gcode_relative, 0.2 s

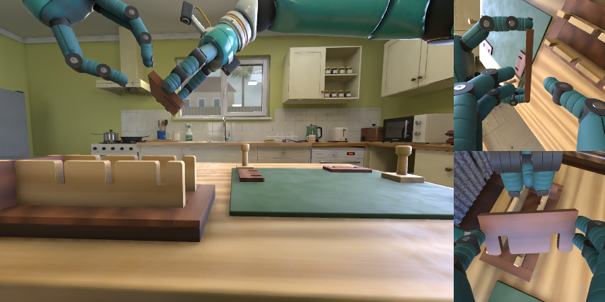R 488 -47 182, 0 70 -72, 100 1 1, 106, tips 0 -63 146, 12 60 147, -12 60 147. L 489 7 219, 0 -71 -71, 1 71 -71, 34, tips 0 26 145, 12 -25 147, -12 -25 147. Base. Head -20 4. Camera 181 -32 109, 93 -35 -8, -35 -94 0

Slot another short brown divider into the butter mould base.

T1 G91 G1 X0.2 Y1.6 Z0.6 A0.6 B0.5 C-0.2 S91.1
T2 G91 G1 X0.0 Y0.0 Z0.0 A0.0 B0.0 C0.0 S34.0
